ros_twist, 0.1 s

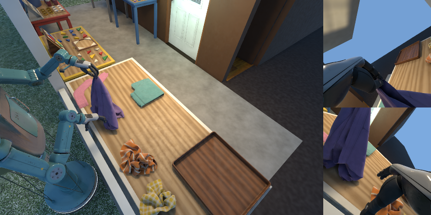R 416 -126 1044, 0 0 -100, 100 0 0, 96, tips 15 -12 123, 21 106 124, 4 106 125. L 560 99 1230, 35 -32 -88, -64 60 -47, 0, tips 16 -43 122, 21 -56 126, 4 -53 124. Base. Camera 368 -845 1970, 41 49 -77, 80 -60 4

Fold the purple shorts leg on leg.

right_twist: {linear: {x: 0.000, y: 0.000, z: 0.000}, angular: {x: 0.00, y: 0.00, z: 0.00}}
right_gripper: {position: 0.096}
right_thumb: {thumb_x: 0.000, thumb_y: 0.000, thumb_z: 0.000}
right_index: {index_x: 0.000, index_y: 0.000, index_z: 0.000}
right_middle: {middle_x: 0.000, middle_y: 0.000, middle_z: 0.000}
left_twist: {linear: {x: 0.000, y: 0.000, z: 0.000}, angular: {x: 0.00, y: 0.00, z: 0.00}}
left_gripper: {position: 0.000}
left_thumb: {thumb_x: 0.000, thumb_y: 0.000, thumb_z: 0.000}
left_index: {index_x: 0.000, index_y: 0.000, index_z: 0.000}
left_middle: {middle_x: 0.000, middle_y: 0.000, middle_z: 0.000}
cmd_vel: {linear: {x: 0.000, y: 0.000}, angular: {z: 0.00}}
